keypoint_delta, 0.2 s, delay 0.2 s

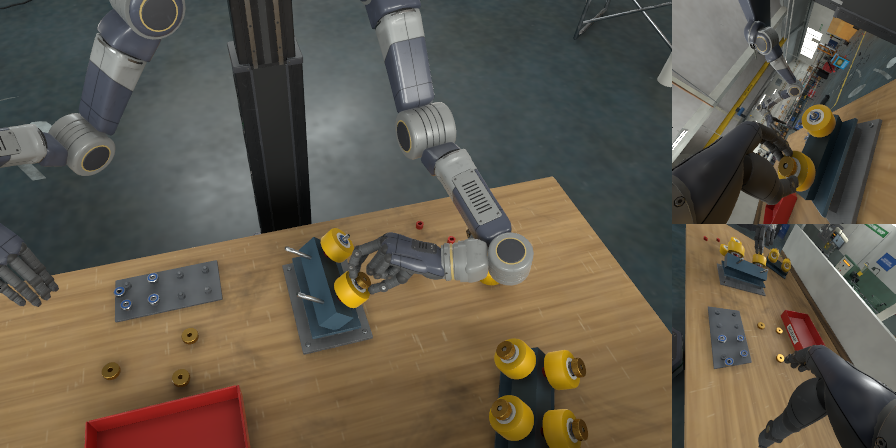R -515 717 506, 0 100 0, 86 0 -51, 96, tips 15 -12 123, 21 106 124, 4 106 125, -13 107 122, -28 104 102. L 49 746 515, -69 70 -18, 70 58 -41, 28, tips 16 -25 124, 25 -66 126, 7 -68 125, -10 -43 56, -22 -42 51. Base. Camera 870, 0 76 65, 100 0 0

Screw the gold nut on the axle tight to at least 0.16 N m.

R500500500 L500500500507505497493494505t499504500i499493499m500495500r500502507l500502505 B500500500
